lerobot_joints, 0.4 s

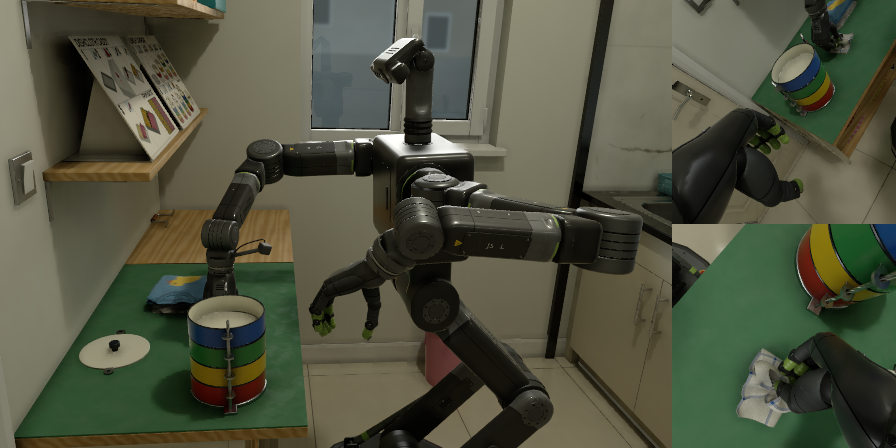R joints 91 8 -112 80 93 -63 -16, 444 -3 42, -2 -53 -85, 5 85 -53, 0, tips 16 45 122, 21 57 126, 4 53 124, -12 49 121, -28 52 109. L joints 88 128 -78 130 116 -61 -31, 227 435 245, 1 -1 -100, -87 50 -1, 50, tips 15 -15 125, 21 -79 126, 4 -80 125, -13 -79 122, -27 -82 109. Torso joints 278. Base. Camera 371 1274 700, -13 -94 -31, -99 13 3
{"right_j1.pos": 91.0, "right_j2.pos": 8.0, "right_j3.pos": -112.0, "right_j4.pos": 79.8, "right_j5.pos": 93.0, "right_j6.pos": -62.8, "right_j7.pos": -15.8, "right_grip.pos": 0, "right_thumb_x.pos": 15.6, "right_thumb_y.pos": 45.1, "right_thumb_z.pos": 121.7, "right_index_x.pos": 20.9, "right_index_y.pos": 57.0, "right_index_z.pos": 125.5, "right_middle_x.pos": 3.5, "right_middle_y.pos": 53.4, "right_middle_z.pos": 124.0, "right_ring_x.pos": -12.3, "right_ring_y.pos": 49.5, "right_ring_z.pos": 121.4, "right_little_x.pos": -28.0, "right_little_y.pos": 52.4, "right_little_z.pos": 109.4, "left_j1.pos": 88.3, "left_j2.pos": 127.8, "left_j3.pos": -78.3, "left_j4.pos": 130.1, "left_j5.pos": 115.7, "left_j6.pos": -61.2, "left_j7.pos": -31.1, "left_grip.pos": 52, "left_thumb_x.pos": 14.9, "left_thumb_y.pos": -14.7, "left_thumb_z.pos": 124.5, "left_index_x.pos": 20.9, "left_index_y.pos": -79.3, "left_index_z.pos": 125.7, "left_middle_x.pos": 3.8, "left_middle_y.pos": -79.6, "left_middle_z.pos": 125.4, "left_ring_x.pos": -12.7, "left_ring_y.pos": -79.3, "left_ring_z.pos": 121.9, "left_little_x.pos": -27.3, "left_little_y.pos": -82.1, "left_little_z.pos": 109.1, "t1.pos": 277.7, "forward.pos": 0.0, "left.pos": 0.0, "turn_left.pos": 0.0}

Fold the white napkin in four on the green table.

{"right_j1.pos": 89.7, "right_j2.pos": 13.4, "right_j3.pos": -110.0, "right_j4.pos": 83.7, "right_j5.pos": 92.5, "right_j6.pos": -57.8, "right_j7.pos": -17.6, "right_grip.pos": 1, "right_thumb_x.pos": 18.6, "right_thumb_y.pos": 66.9, "right_thumb_z.pos": 110.7, "right_index_x.pos": 19.6, "right_index_y.pos": 39.7, "right_index_z.pos": 118.1, "right_middle_x.pos": 4.6, "right_middle_y.pos": 48.0, "right_middle_z.pos": 121.5, "right_ring_x.pos": -12.3, "right_ring_y.pos": 49.4, "right_ring_z.pos": 121.4, "right_little_x.pos": -27.9, "right_little_y.pos": 52.4, "right_little_z.pos": 109.4, "left_j1.pos": 88.3, "left_j2.pos": 127.9, "left_j3.pos": -78.3, "left_j4.pos": 130.2, "left_j5.pos": 115.7, "left_j6.pos": -61.2, "left_j7.pos": -31.1, "left_grip.pos": 52, "left_thumb_x.pos": 15.0, "left_thumb_y.pos": -14.5, "left_thumb_z.pos": 124.5, "left_index_x.pos": 20.9, "left_index_y.pos": -79.1, "left_index_z.pos": 125.7, "left_middle_x.pos": 3.8, "left_middle_y.pos": -79.3, "left_middle_z.pos": 125.3, "left_ring_x.pos": -12.7, "left_ring_y.pos": -79.5, "left_ring_z.pos": 121.9, "left_little_x.pos": -27.2, "left_little_y.pos": -81.3, "left_little_z.pos": 109.0, "t1.pos": 277.7, "forward.pos": 0.0, "left.pos": 0.0, "turn_left.pos": 0.0}
